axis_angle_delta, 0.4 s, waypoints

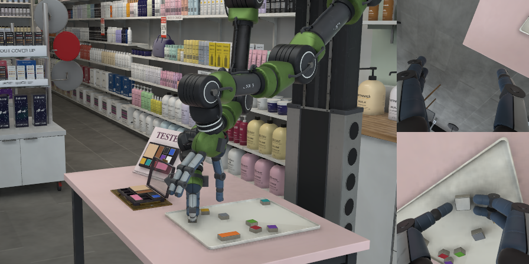R 497 -45 872, 0 0 -100, -70 -71 0, 33, tips 0 -26 130, 12 25 130, -12 25 131. L 736 220 1065, 30 0 -95, -95 0 -30, 126, tips 0 75 145, 12 -74 147, -12 -74 147. Base. Camera 1583 1071 1439, -69 -70 -19, -71 70 1

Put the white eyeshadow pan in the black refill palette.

right position: 0.0 0.0 0.0; rotation: -0.09 0.05 0.99 0.9; gripper: 1.2; thumb: 0.0 1.1 0.0; index: 0.0 -1.0 0.0; middle: 0.0 -1.0 0.0
left position: 0.0 0.0 0.0
base: 0.0 0.0 0.0
